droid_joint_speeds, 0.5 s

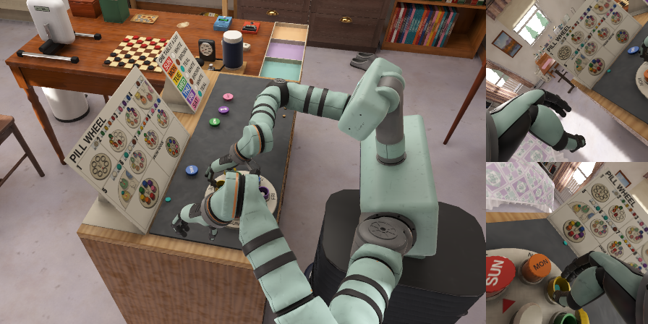R joints 101 36 -62 108 93 -117 119, 538 26 53, 1 0 -100, 99 14 1, 25, tips 13 22 104, 18 58 105, 3 61 105. L joints 105 99 -52 116 124 -99 73, 510 300 209, 0 0 -100, -100 7 0, 45, tips 13 -11 105, 18 -69 106, 3 -68 105. Torso joints 113. Camera 325 713 881, 15 -68 -72, -98 -22 1

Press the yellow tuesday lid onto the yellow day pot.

[0.02, 0.00, 0.00, 0.00, 0.02, -0.01, 0.01, 0.66, 0.000, 0.002, 0.002, 0.000, -0.004, 0.001, 0.000, -0.003, -0.001, 0.00, 0.00, 0.00, 0.00, 0.00, 0.00, 0.00, 0.43, 0.000, 0.000, 0.000, 0.000, 0.000, 0.000, 0.000, 0.000, 0.000, 0.000]
